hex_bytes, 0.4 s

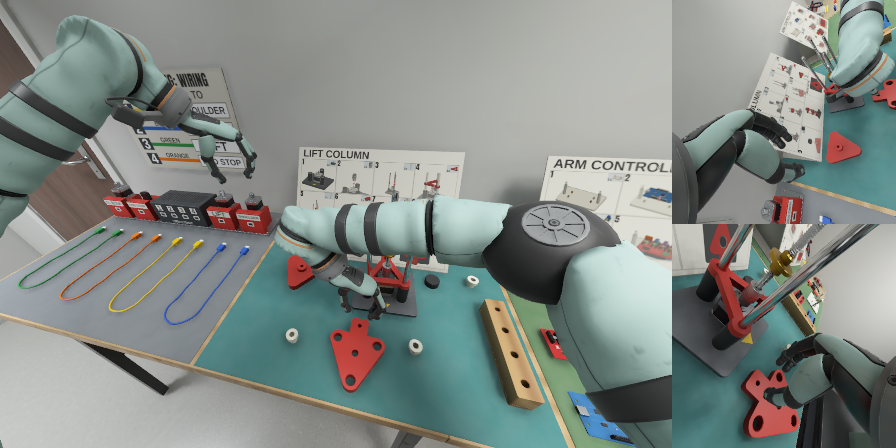R 29 399 248, -3 99 -12, 97 -1 -25, 33, tips 12 17 104, 20 62 105, 6 62 105. L -198 171 392, 0 100 0, -87 0 -50, 32, tips 13 -17 105, 20 -62 105, 5 -62 105. Base. Camera 464, -3 60 80, 100 4 0

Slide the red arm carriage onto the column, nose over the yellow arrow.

8188069BF80E8077FF6E67FF7AF80180384D808800851803800800800800800800997800800800800800800800800800800800800
